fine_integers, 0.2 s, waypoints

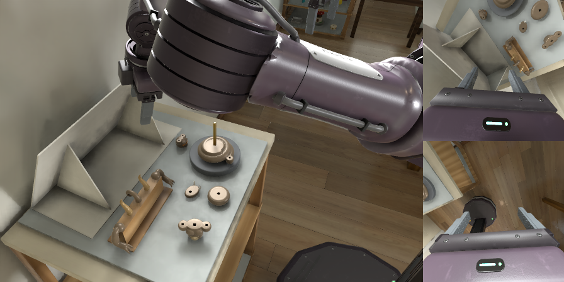R 445 -251 287, 0 0 -100, 0 -100 0, 110. L 551 318 273, 26 5 -96, -87 44 -21, 70. Base. Camera 49 647 731, 48 -53 -70, -75 -67 -1
44524,-25088,28665,-31412,-3,29,11000,55112,31840,27333,-15300,24522,-1388,7000,0,0,0

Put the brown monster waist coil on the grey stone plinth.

44539,-25099,28655,-31412,-3,12,11000,51547,30095,23843,-15081,25376,-1099,7000,5,0,0
